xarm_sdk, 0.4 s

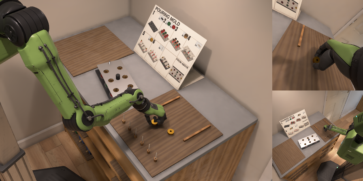R 420 -435 32, 0 0 -100, 72 -69 0, 23, tips 16 27 124, 23 66 125, 6 65 126, -10 40 63. Base. Camera -394 -883 1120, 60 40 -69, 57 -82 1
arm.set_servo_cartesian([420.4, -435.3, 32.1, 179.9, 0.1, 46.0])
arm.set_gripper_position(203)
arm.move_thumb(15.6, 27.2, 124.4)
arm.move_index(23.5, 65.5, 125.2)
arm.move_middle(6.0, 64.8, 126.0)
arm.move_ring(-9.9, 40.2, 63.0)
base.move(0.0, 0.0, 0.0)

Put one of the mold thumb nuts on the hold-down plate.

arm.set_servo_cartesian([405.4, -432.9, 100.7, 179.9, -0.1, 35.1])
arm.set_gripper_position(70)
arm.move_thumb(15.6, 40.3, 121.3)
arm.move_index(22.6, 60.5, 124.2)
arm.move_middle(5.8, 56.8, 122.9)
arm.move_ring(-9.9, 40.2, 58.8)
